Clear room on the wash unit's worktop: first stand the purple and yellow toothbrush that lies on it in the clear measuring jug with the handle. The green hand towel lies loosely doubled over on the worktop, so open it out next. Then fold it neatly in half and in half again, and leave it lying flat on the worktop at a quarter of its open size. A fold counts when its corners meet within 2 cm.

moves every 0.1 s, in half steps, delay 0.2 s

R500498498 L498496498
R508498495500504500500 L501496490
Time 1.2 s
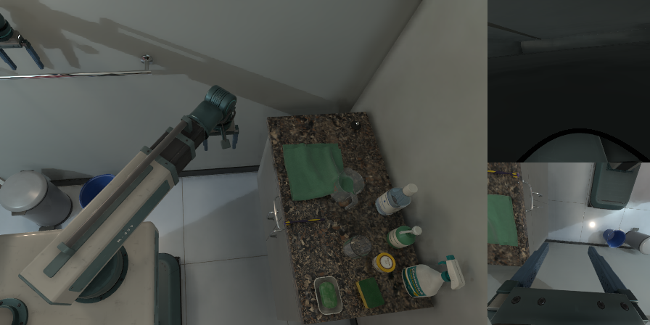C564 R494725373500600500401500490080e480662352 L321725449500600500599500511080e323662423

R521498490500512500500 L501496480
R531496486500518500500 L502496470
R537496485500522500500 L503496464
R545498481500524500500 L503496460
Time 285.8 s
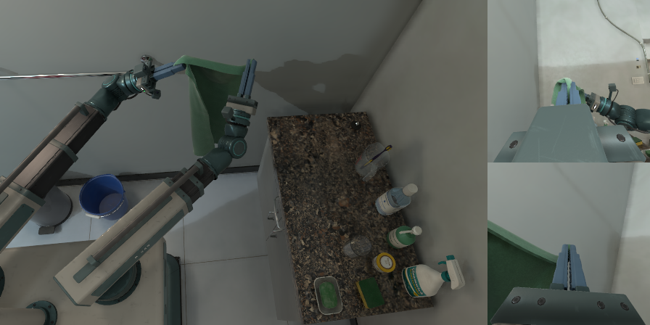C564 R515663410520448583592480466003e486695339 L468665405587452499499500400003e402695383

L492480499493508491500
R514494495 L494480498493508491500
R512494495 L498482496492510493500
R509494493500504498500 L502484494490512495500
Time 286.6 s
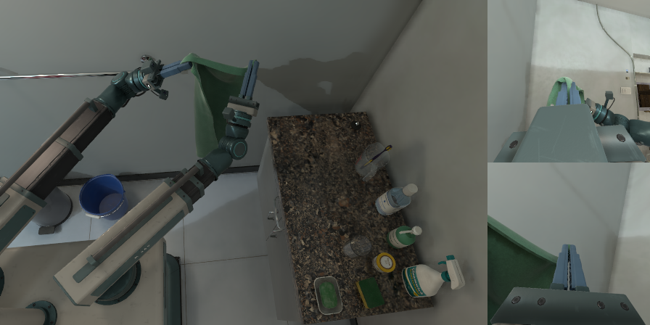C564 R517662408522448583591480464003e486695338 L474663404585448493485489402003e407695387

R503494490502502500500 L515492491486518499500
R503492490 L517492491484520499500
R505492490502502500500 L519492489484520501500
R507494488 L519494489482522503500
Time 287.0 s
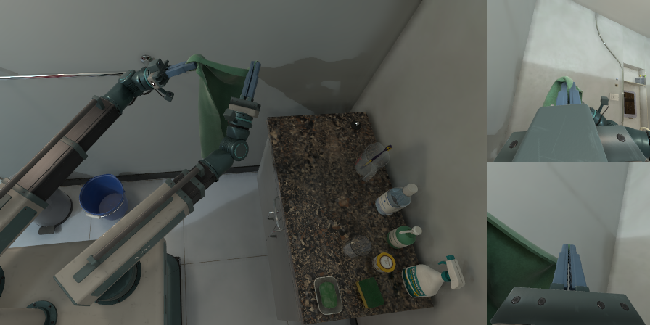C564 R518662407522447582591481463003e487695338 L478662403583446487473480406003e412695389

R507494488502502502500 L517494487482522503500
R509494489502504502500 L519494487482524503500
R513492487 L519494487480524505500
R515494487502502500500 L519494485480524505500
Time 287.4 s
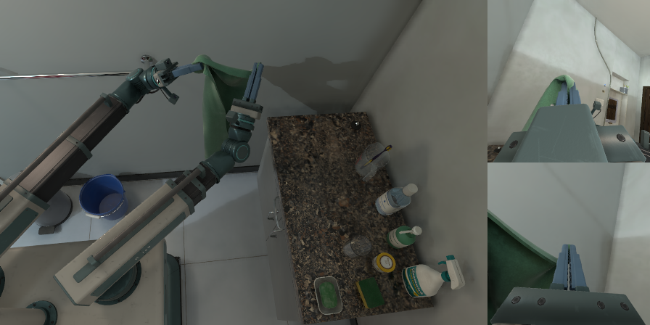C564 R520662405524446581590482461003e487695337 L482661401582446481458467416003e417695391

R517494487502502500500 L517494483478526504500
R521494486502504502500 L517496483477528506500
R521494486502504502500 L517494483477526506500
R521494486502504500500 L515494483477526506500
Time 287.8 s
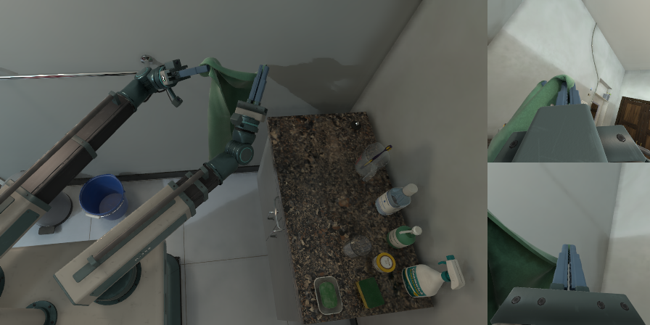C564 R525661403526445580590482459003e490695336 L487661399580445475445452432003e422695393

R523494486502504500500 L513494483477528508500
R525494486502504502500 L513494483477528508500
R525494488502504502500 L513494483477526508500
R525494488 L511494483477526508500
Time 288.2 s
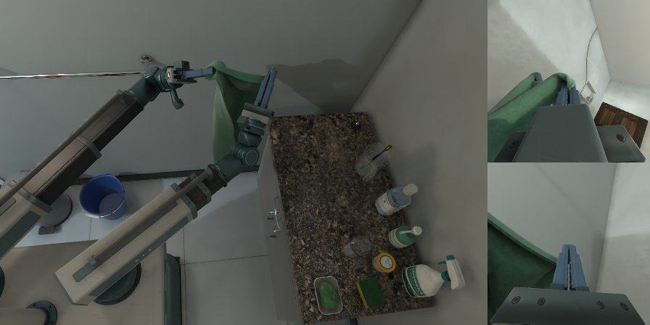C564 R530661400528445579589484457003e493695334 L491661396577445468436438454003e428695394

R525494488502504500500 L509494483479526509500
R525494488 L507496480479526509500
R523496488502504502500 L507496482481524511500
R523496486 L507494482481522509500
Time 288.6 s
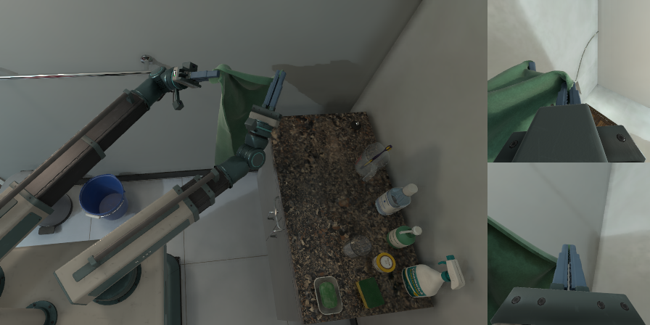C564 R536660398531444577588485454003e497695334 L494660392574444463434428478003e432695395

R521494488500504500500 L505494484483520509500
R521494490500504500500 L505494486485520507500
R517494491 L505496488487518507500
R507494492
